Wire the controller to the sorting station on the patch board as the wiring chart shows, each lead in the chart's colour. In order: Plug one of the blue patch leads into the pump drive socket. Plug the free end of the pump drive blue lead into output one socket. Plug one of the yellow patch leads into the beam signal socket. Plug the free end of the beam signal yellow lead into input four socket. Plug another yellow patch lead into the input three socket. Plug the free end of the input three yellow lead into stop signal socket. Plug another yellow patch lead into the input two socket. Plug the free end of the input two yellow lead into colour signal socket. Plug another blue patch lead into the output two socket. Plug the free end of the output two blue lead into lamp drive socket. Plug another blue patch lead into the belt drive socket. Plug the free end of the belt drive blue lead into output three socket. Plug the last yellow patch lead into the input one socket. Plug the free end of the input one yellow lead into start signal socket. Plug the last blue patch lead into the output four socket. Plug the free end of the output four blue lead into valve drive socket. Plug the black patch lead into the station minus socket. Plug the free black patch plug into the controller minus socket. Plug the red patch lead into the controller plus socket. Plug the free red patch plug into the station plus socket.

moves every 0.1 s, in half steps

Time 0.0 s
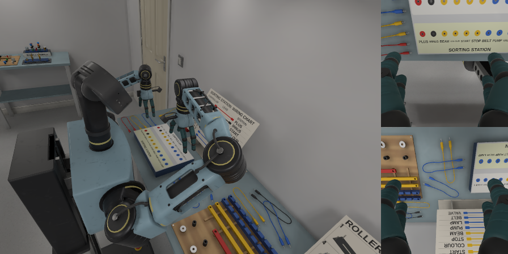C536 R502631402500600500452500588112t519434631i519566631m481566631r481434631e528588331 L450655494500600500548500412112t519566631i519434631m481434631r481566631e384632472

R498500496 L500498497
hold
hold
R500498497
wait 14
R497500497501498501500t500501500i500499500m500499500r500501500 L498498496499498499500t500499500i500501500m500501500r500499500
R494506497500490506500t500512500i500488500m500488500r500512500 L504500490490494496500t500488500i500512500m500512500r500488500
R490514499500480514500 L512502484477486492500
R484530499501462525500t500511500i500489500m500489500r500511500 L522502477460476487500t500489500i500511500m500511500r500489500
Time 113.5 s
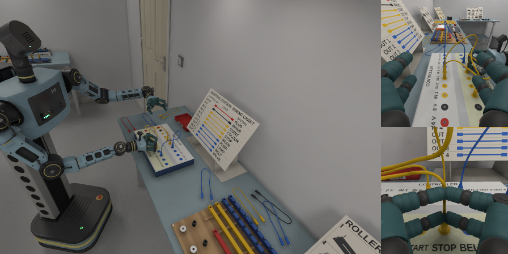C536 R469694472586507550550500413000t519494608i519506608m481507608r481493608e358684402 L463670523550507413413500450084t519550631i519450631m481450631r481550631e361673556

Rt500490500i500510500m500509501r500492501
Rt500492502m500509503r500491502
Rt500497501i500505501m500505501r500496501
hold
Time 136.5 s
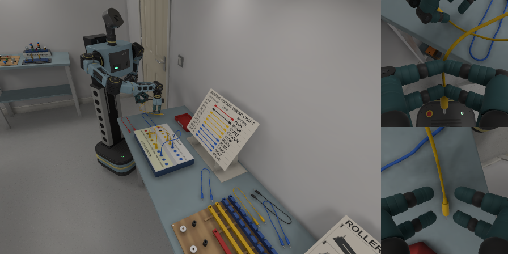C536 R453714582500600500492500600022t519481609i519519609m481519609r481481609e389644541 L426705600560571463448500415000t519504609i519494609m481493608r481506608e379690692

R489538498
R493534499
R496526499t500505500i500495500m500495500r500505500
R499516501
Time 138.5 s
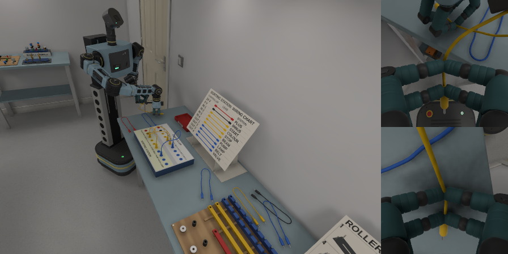C536 R451720582500600500488500599000t519494608i519506607m481506607r481494608e388647542 L426705600560571463448500415000t519504609i519494609m481493608r481506608e379690692

R499474501t500505496i500492494m500492494r500508494
R497480500m500492494
Rt500506496
hold
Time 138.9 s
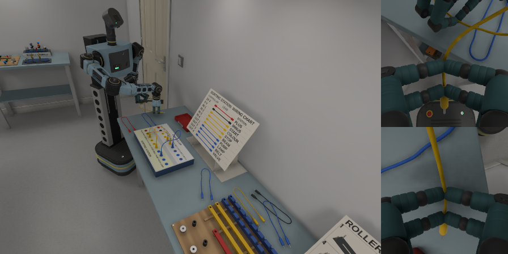C536 R451716582500600500488500599000t519494608i519506608m481506608r481494608e388646541 L426705600560571463448500415000t519504609i519494609m481493608r481506608e379690692

hold
R500482500 L501494496499500499500
R499460499 L505488489497502497500
R498432487506504500500 L512478478494504495500
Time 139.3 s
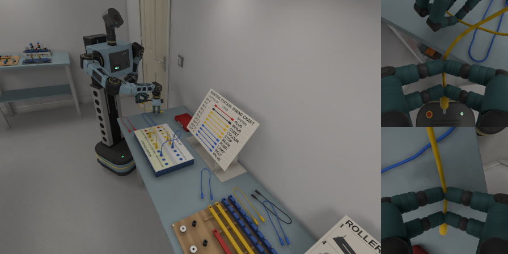C536 R451714581500600500488500599000t519494608i519506608m481506608r481494608e388644540 L426705599561570463447500415000t519504609i519494609m481493608r481506608e379690691

R495414473513510498500 L516472471493506493500
R493418455531528499500t500507495i500489492m500489492r500511492 L522462463490508490500
R491434439550544500500t500509493i500487489m500488490r500513489e436494437 L526456455487510488500
R489456430561558502500t500510492i500486487m500486488r500514487 L530448448483512484500
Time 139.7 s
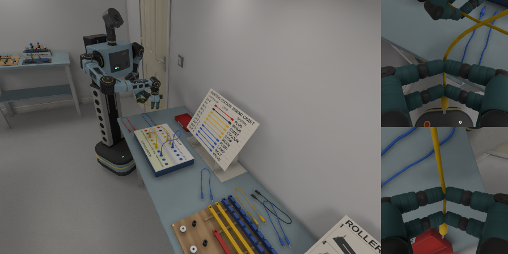C536 R450700575502599516502484599000t519494608i519506608m481506608r481494608e381641532 L430698593562565456444498417000t519504609i519494609m481493608r481506608e382691687

R491470428564562505500t500511491i500484485m500484486r500516485 L532446442480516481500i500511491m500509493r500491493
R490482432565564509500t500512490i500483484m500483484r500517483 L534444441478518479500t500491493i500513489m500511491r500489491e547506479
R491486437563566512500t500512489i500482483m500482483r500518482 L535442442477520478500t500490492i500515487m500513489r500487489e552506480
R490488441563566515500 L537442444477520478500t500489490i500516485m500515487r500486487e555504480
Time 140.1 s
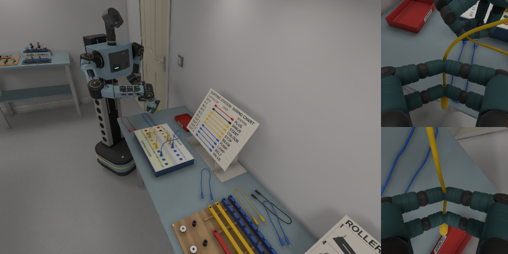C536 R449695564511586550539450578000t519495608i519506608m481506608r481494608e368645523 L436689582564551443435496424000t519504609i519494609m481493608r481506608e389692682

R487486444560566518500 L537442444477520478500t500488489i500518483m500516485r500484485e555502480
R486482448561566519500m500482482 L535442442478520479500t500487487i500519480m500517482r500482482e556500479
R483476454560566521500 L535442442478520479500m500517483
R482472458560566524500 L535442442480520481500
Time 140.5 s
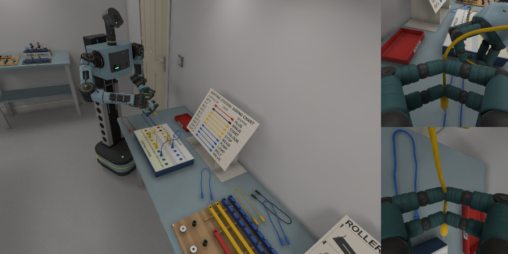C536 R447692554527565571569436534000t519495608i519505608m481506608r481494608e356649520 L443678571562535430426495433000t519504609i519494609m481493608r481506608e399693678

R481466465559566525500 L537442444481520482500t500487488i500519481
R478462471557566527500 L538442445483518484500
R475456479557566527500e416492487 L542442449483516484500e564486470
R473450485559564528500e412482488 L551444466484516485500
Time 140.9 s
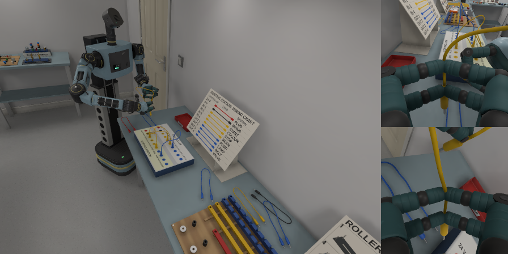C536 R444685548548546575582445481000t519495608i519505608m481506608r481494608e342650518 L450668560557521420419497441000t519504609i519494609m481493608r481506608e408691672

R471446492560564527500e411472490 L561452491487514485500
R472440498557564527500 L563468524488512489500
R469434501556564525500 L558484546491510492500
R468430502552560524500 L545496554493508493500t500489490i500516485m500515487r500485486
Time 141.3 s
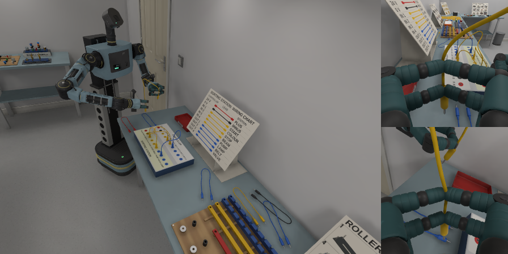C536 R440674546570531564571474435000t519495608i519505608m481506608r481494608e326643516 L460661561552511415415499448000t519504609i519494609m481493608r481506608e420688676

R466430504546554521500 L534502551494506495500t500491493i500513489m500511491r500489490
R472442504533540515500 L524504539t500493495i500510492m500508494r500492493
R480456503523526508500 L515504528497502497500
R490474502513514504500 Li500510492
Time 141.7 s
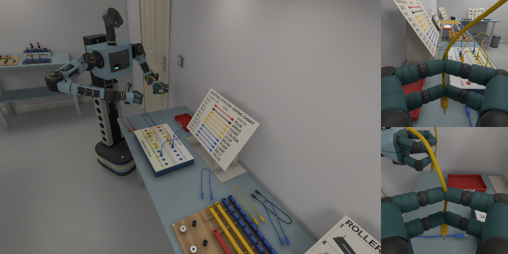C536 R436664546582527550553496415000t519495608i519505608m481506608r481494608e315633517 L465662568549508413413500450000t519504609i519494609m481493608r481506608e423688685

Rt500510492i500485487m500485487r500515486
Rt500507495i500489491m500488491r500512490 L500500503
Rt500505497i500492494m500491494r500509494
Rr500509493
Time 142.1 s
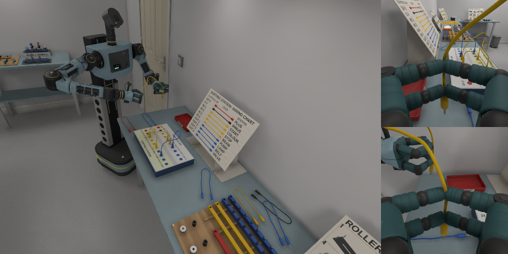C536 R435662546584526548549501413000t519495608i519506608m481506608r481494608e314632517 L466662569549507413413500451000t519504609i519494609m481493608r481506608e423688686

Rt500506496i500491493m500491493
hold
R499498504 L502500504
R500498506 L502500507
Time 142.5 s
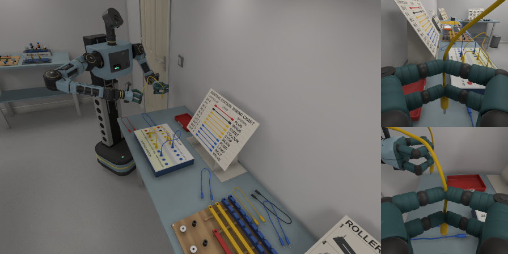C536 R435662546584526548549500413000t519494608i519506609m481506608r481494609e314632517 L466662569549507413413500451000t519504609i519494609m481493608r481506608e423688686

hold
hold
hold
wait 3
B500498501
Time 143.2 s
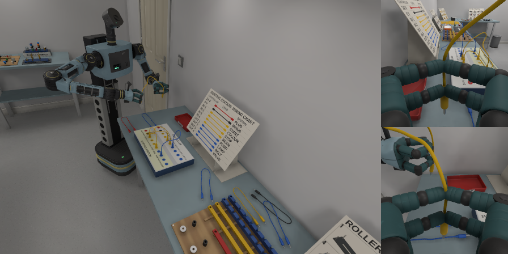C536 R435662546584526548549500413000t519494608i519506609m481506608r481494609e314632517 L466662569549507413413500451000t519504609i519494609m481493608r481506608e423688686

B500496502
B500494503
B500493503
L499498501 B500491503
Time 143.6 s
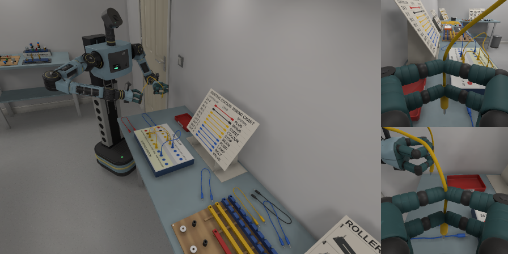C536 R435662545584526548550500413000t519494608i519506609m481506608r481494609e314632515 L465662568550507414413500450000t519504609i519494609m481493608r481506608e421688685

B499491503
B499490504
B500490504
B500489504
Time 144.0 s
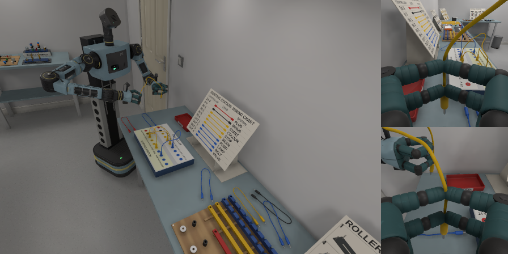C536 R433662543583526549551500414000t519494608i519506609m481506608r481494609e313632511 L464662566551507414414500449000t519504609i519494609m481493608r481506608e419687682

B500489504
B500490505
B500490504
B499491504
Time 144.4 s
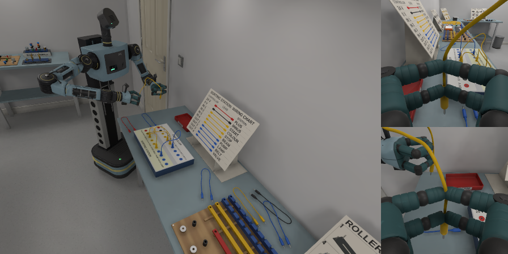C536 R432662540583526550552500415000t519494608i519506609m481506608r481494609e312632507 L463662564552507415415500448000t519504609i519494609m481493608r481506608e416687679

B499491503
B500492503
B500493503
B500495502
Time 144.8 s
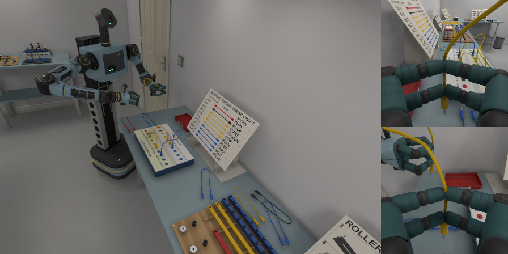C536 R431662538582526551553500415000t519494608i519506609m481506608r481494609e312632503 L461662562553507415415500447000t519504609i519494609m481493608r481506608e414687677

B500497501
B500498501
hold
B500499500
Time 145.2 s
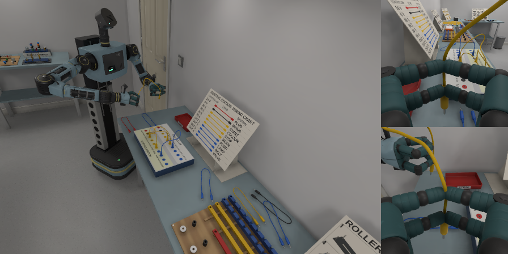C536 R431662537582526551553500415000t519494608i519506609m481506608r481494609e311632502 L461662561553507416415500447000t519504609i519494609m481493608r481506608e413687676

B500498501
B500496502
B500494502
B500493502
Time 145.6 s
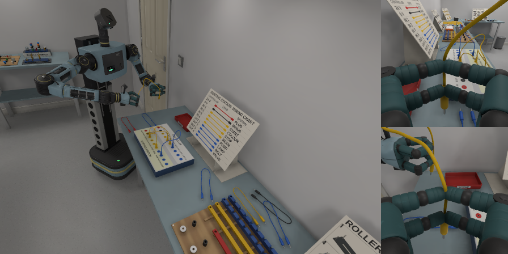C536 R431662536582526552553500415000t519494608i519506609m481506608r481494609e311632501 L461662561553507416415500447000t519504609i519494609m481493608r481506608e412687675

B500492503
B499491504
B499490504
B500490504
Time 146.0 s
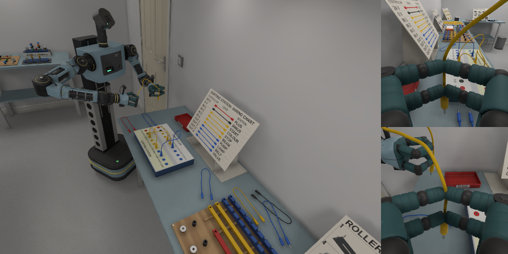C536 R430662534581526552554500416000t519494608i519506609m481506608r481494609e310632497 L459662559554507416416500446000t519504609i519494609m481493608r481506608e410687673

B500490504
B500489504
B500489504
B500490504
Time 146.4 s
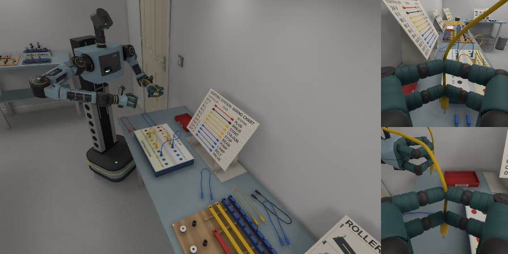C536 R429662531581526553555500417000t519494608i519506609m481506608r481494609e310632493 L458662556555507417417500445000t519504609i519494609m481493608r481506608e407687669

B499491504
B499492504
B500493503
B500494502
